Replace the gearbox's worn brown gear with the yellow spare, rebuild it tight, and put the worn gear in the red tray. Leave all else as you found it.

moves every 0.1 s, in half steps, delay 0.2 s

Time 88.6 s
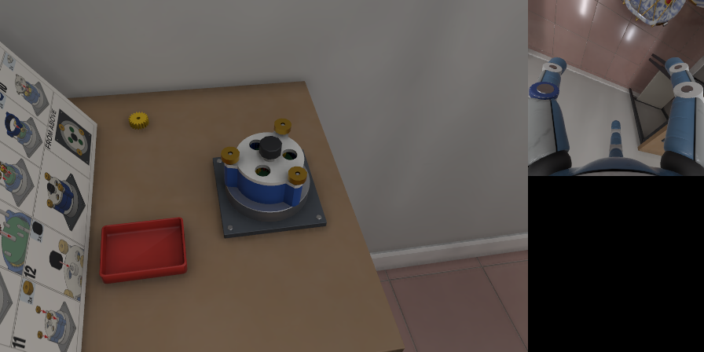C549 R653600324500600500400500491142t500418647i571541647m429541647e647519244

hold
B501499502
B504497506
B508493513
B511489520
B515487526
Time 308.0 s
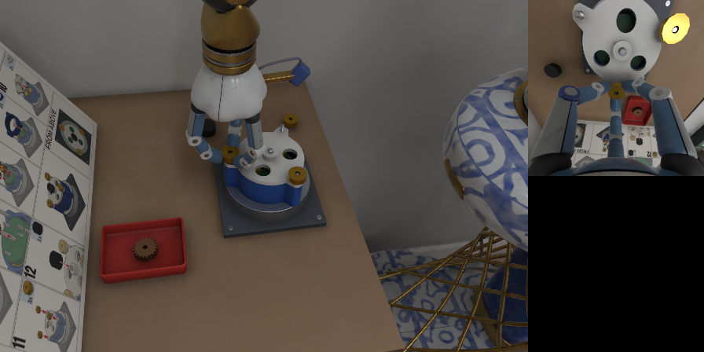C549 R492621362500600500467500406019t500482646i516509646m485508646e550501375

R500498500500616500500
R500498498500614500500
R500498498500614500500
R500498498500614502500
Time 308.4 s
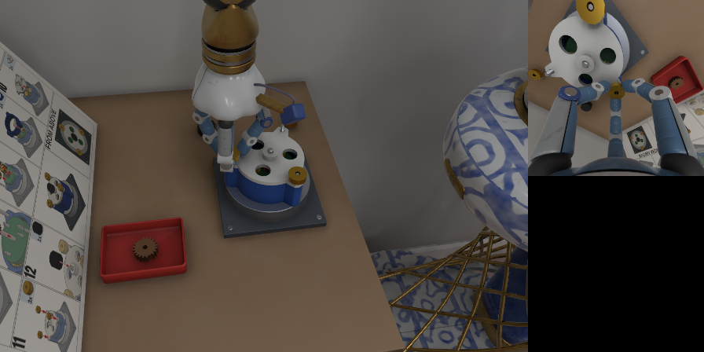C549 R492621362500600500406500467019t500482646i516509646m486508646e550500367

R500498498500614502500
R500498498500616500500
R500498498500616500500
R498498498500614500500
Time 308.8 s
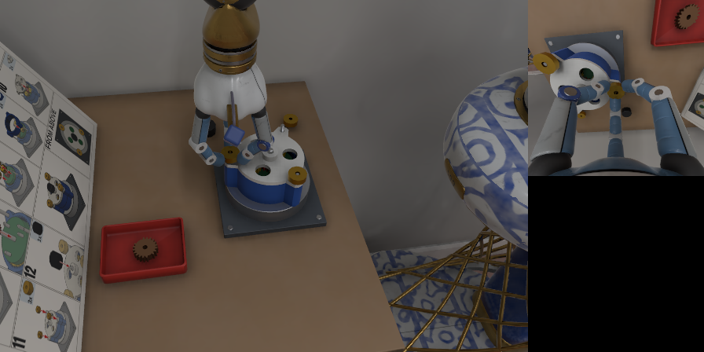C549 R492621362500600500415500552019t500482646i516509646m485507646e550500360

R498498498500614500500
R498498498500614502500
R498498500500616502500
R498498500500614500500
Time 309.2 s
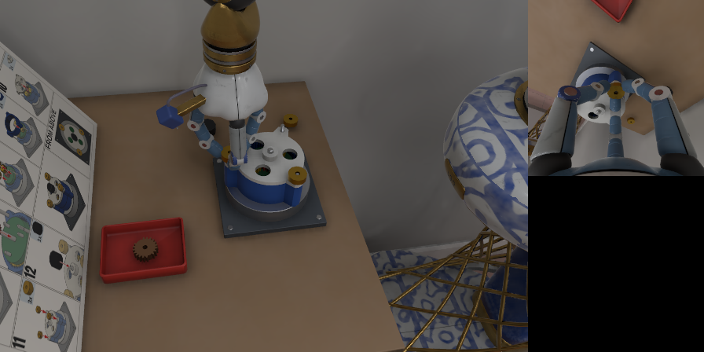C549 R493621362501600500476501597019t500482646i516509646m485507646e551502352

R498498500500614500500m515495492
R498498500500616500500
R498498500500616500500
R498498502500614500500
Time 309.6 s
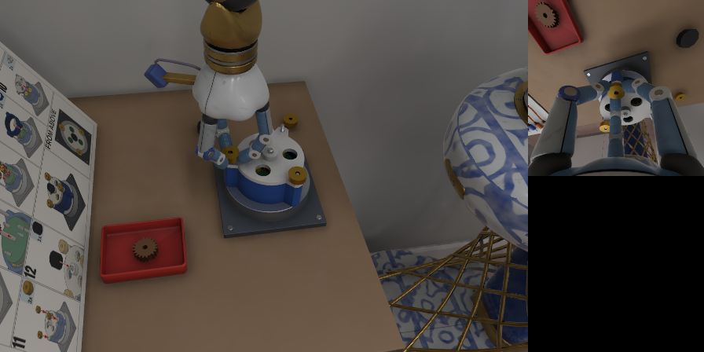C549 R493621362500600499560500580019t500482646i516509646m485508647e551504344

R498498502500614500500
R500498502502608500500t500507497i489495495m511495495
R500498502502570500500t500502499i496498498m504498498
R500498502500522500500t500499500i501500500m499500500e499512482
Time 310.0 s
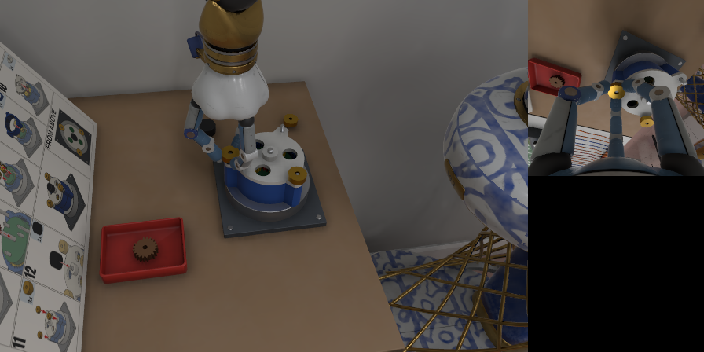C549 R492621362500600499600500492019t500482646i516509646m486509646e551508335

R500498502500460500500t500499500i501501500m499501500
R500498502500408500500t500498500i501501500m499501500e499488518
R501500504500386500500t500497500i502501500m499501500e498480535
R500500502502384500500i502500499m499501499
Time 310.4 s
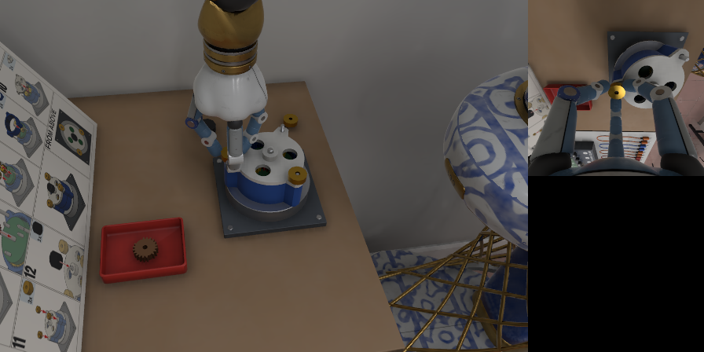C549 R492621362499600500597501474023t500481646i518510647m484509647e552510332

R500500500502384500500t500499500m499501499
R500500500500384500500i501500500
R500500500500384500500
R500498500500384500500m498501500
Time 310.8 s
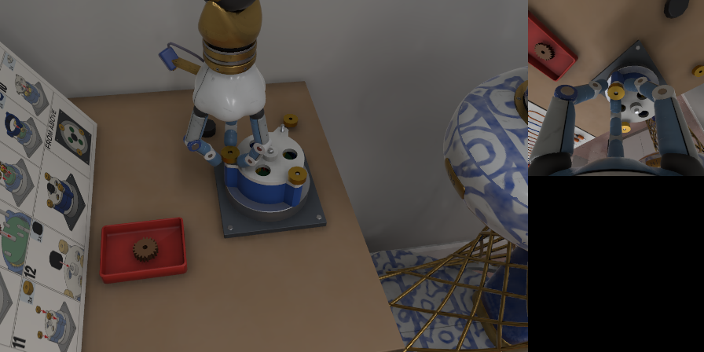C549 R492621362500600500587500549027t500478646i520511646m482510647e551506339

R502498500500384500500t500499500
R500498500500384500500i500501500
R500500502500384500500
R500500500500386500500t500499500
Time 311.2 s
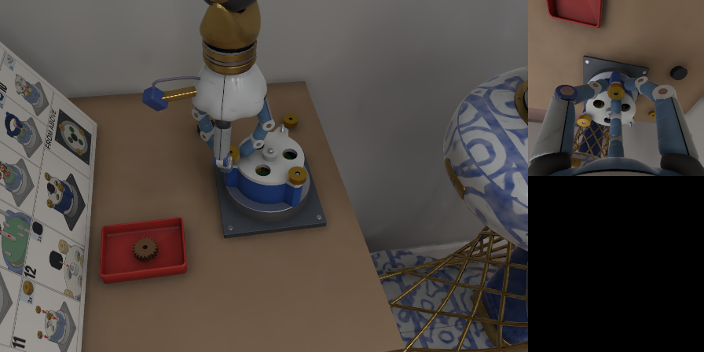C549 R492621362500600500516500599029t500478646i520511647m481511646e551502348

R500500500500384498500
R500500500500384498500
R500498500500386500500
R500498500500384500500
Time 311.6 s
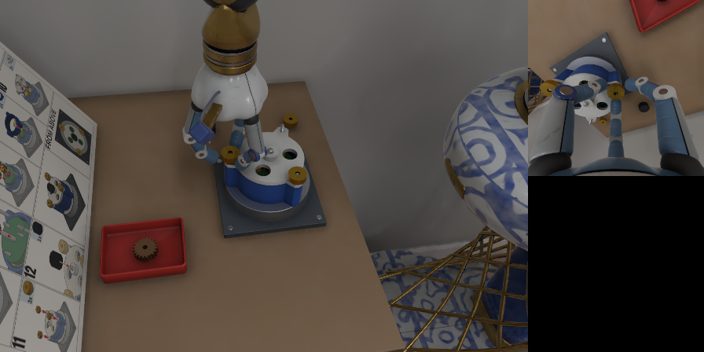C549 R492621362500600500424500566030t500477646i520512647m480512646e550501356

R500500500500386498500
R500500500500386498500
R500500500500384500500
R500500500500384500500
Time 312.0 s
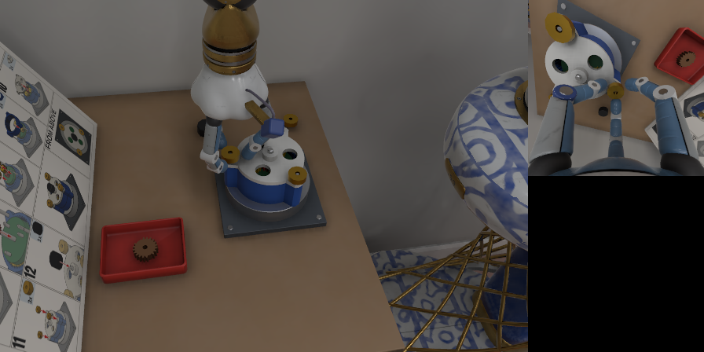C549 R492621362500600500402500483031t500477646i520512647m480512646e550500364

R500500500500386500500
R500500500500386500500
R502500500502384498500
R502500500502384498500
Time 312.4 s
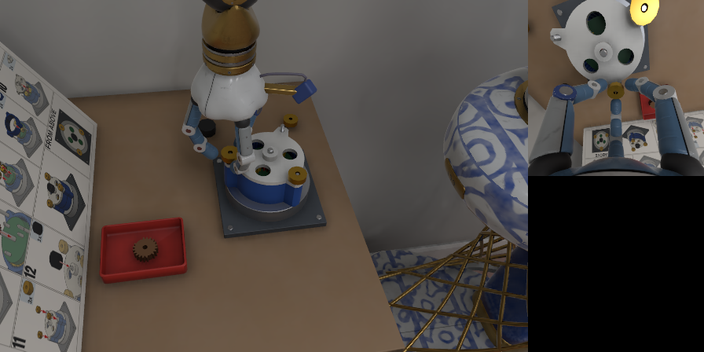C549 R492621362500600500443500418031t500477646i520512647m480512646e550500372

R500500500500384500500
R500502502500386500500
R500500500500386498500
R500500500500384498500
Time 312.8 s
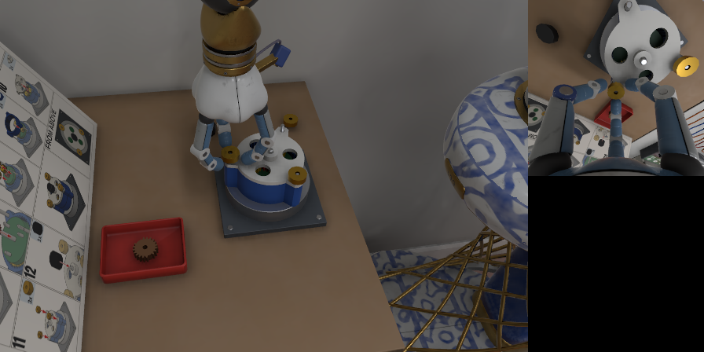C549 R492621362500600500539501408031t500477646i520512647m480512646e549502380

R500502500500386500500
R502500500500384500500t500502500i498498500m502499500
R502500500500384498500t500504500i496497500m504498500
R500500500500394498500e496528547
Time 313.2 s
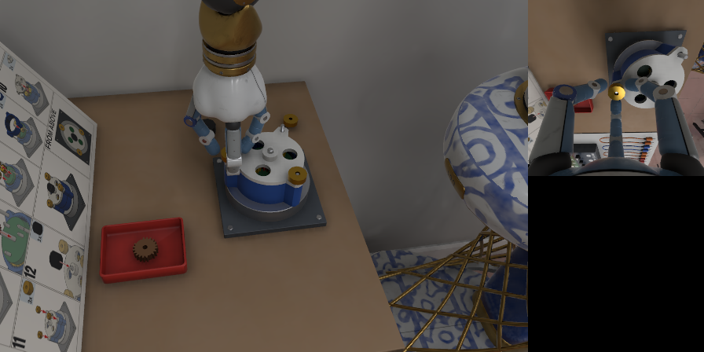C549 R492621362500600500596500473031t500477646i520512647m480512646e548505388

R500500500500434500500t500504500i495498500m504498500
R500500502500478500500t500504500i498499500m504497500
Rt500501500i498499499m502499499
Rt500503498i494496497m506497497
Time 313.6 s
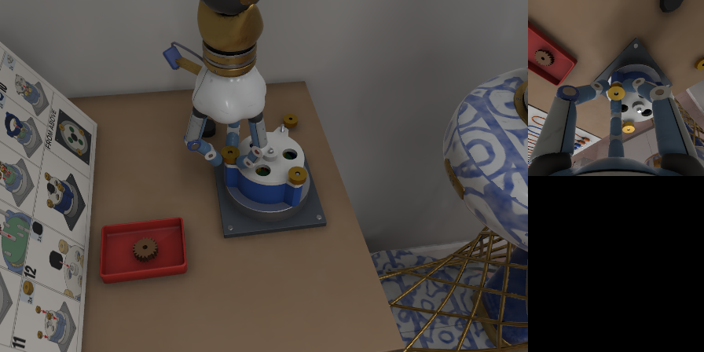C549 R492621362500600500590500544023t500481646i517510647m483510647e548509396

R500500500500508500500t500507496i489493494m511495494
R500500500500550500500t500512494i484490491m517492491
R500500500500594502500t500513494i483490490m518491490
R500498500500612502500t500513494i481490489m518490490
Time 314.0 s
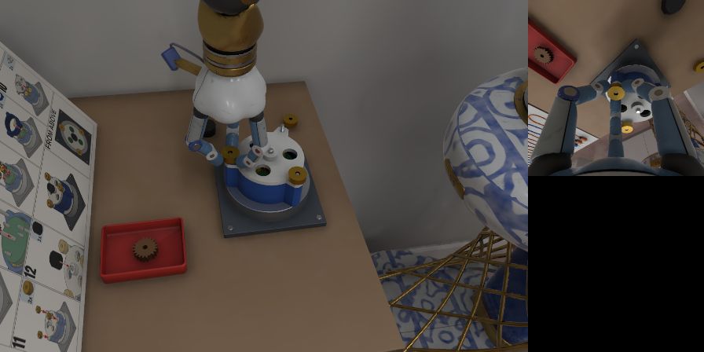C549 R492621362500600500590500544021t500481646i516509647m483509646e548509396

R500498502498614502500t500514493i480490488m518490489
R500498502500616502500
R500498500500616500500
R500498500500616500500
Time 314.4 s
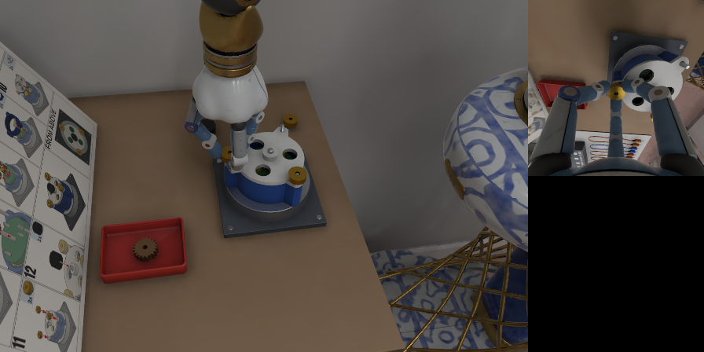C549 R492621361500600500597500476019t500482645i516508646m485508646e549505389

R500498500500614500500
R500498500500614500500
R500496500500614502500
R500496500500614502500
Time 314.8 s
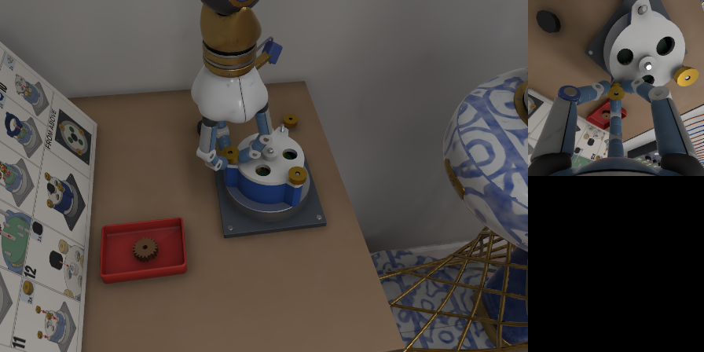C549 R492621362500600500532500405019t500482645i515508646m485508646e549502381

R500498500500616500500
R500498500500614500500
R500496500500616500500
R500496500500614500500
